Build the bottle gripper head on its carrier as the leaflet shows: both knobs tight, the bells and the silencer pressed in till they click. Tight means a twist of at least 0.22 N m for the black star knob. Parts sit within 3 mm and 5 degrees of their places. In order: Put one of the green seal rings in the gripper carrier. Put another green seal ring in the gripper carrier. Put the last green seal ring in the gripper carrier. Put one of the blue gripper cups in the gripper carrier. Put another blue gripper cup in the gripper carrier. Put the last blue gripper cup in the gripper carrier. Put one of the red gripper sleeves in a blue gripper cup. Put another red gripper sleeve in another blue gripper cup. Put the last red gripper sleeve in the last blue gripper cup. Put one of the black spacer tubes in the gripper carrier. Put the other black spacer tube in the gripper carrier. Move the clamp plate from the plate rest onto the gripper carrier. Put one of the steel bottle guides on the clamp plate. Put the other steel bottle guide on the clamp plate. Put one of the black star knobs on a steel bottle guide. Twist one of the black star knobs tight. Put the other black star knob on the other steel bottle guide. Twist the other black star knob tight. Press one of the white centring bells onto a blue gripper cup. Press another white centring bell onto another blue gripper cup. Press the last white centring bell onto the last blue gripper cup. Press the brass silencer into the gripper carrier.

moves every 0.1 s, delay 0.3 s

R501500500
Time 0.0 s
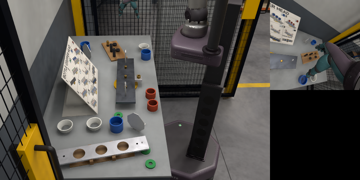C540 R492673628500600500407500536096t515488623i521606624m504606625r487607622l472604602e571560586

hold
Ri501500500r500489501l500498501
R501499500i502500500m501500500r500458494l502476507
Ri502500500m502500500r502437467l506446496
Rr503450448l507439468
Rl505462455
Rl501489465
Rl500500486
Rr500501495l501500495
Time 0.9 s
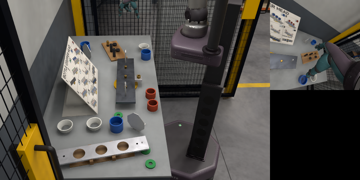C540 R492673628500600500407500536096t515488623i523605624m506606625r489543590l477549597e571560586

R501502497l501501497
R500506491500499500500r500500498l501500498
R499512483500497500500r500500499l500501499
R498517476500496500500
R497523469500495500500
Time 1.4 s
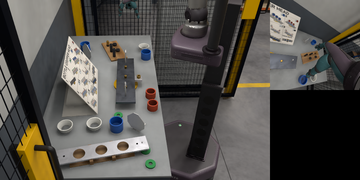C540 R492673628500600500407500536096t515488623i523606624m506606625r490540567l479538561e571560586

R497528462500494500500
R497530458500493500500
R497529458500493501500
R497529458500493501500
R496529457500493501500
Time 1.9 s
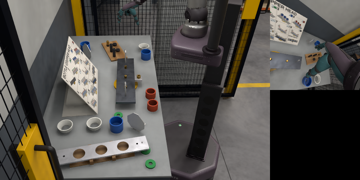C540 R491681618501600500405501531096t515488623i523606624m506606625r490540566l479539560e570561591

R496530456500493500500e473522539
R496529457500493500500
R497528460500493500500
R497526463500493500500
R498522469500494500500
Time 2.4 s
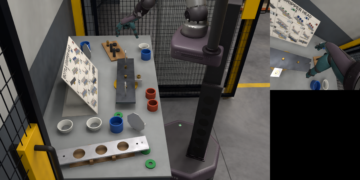C540 R489694600500600500402500521096t515488623i523606624m506606625r490540566l479539560e563568607

R498517475
R499510483500498500500
hold
hold
hold
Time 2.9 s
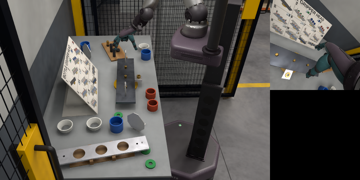C540 R488705585500600500401500512096t515488623i523606624m506606625r490540566l479539560e549578617

hold
hold
hold
R502499500
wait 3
R502500494499498500500
R502501486499497500500
R504502476500495500500
R505503468500494501500
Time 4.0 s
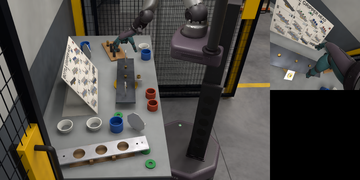C540 R488706582501600500401501511096t515488623i523606624m506606625r490540566l479539560e546580618

R506504459500492501500e474511494
R506506451500491500500
R507507446500491500500e463516486
R509508445500491500500
R511507445500491500500
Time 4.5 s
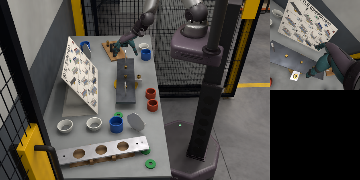C540 R489707572500600500400500504096t515488623i523606624m506606625r490540566l479539560e541582616

R511506446500490500500
R510505447500490500500e465516473
R508505449500490500500
R506505449500490500500
R506506449500490500500
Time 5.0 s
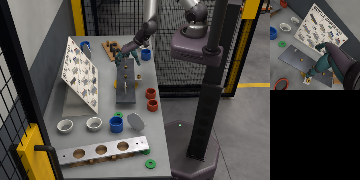C540 R492710549500600500400500491096t515488623i523606624m506606625r490540566l479539560e525588608

R506507449499490500500e473518466
R507507450499491500500
R507506452499491501500
R507506455500492501500e482517467
R507505463500494500500
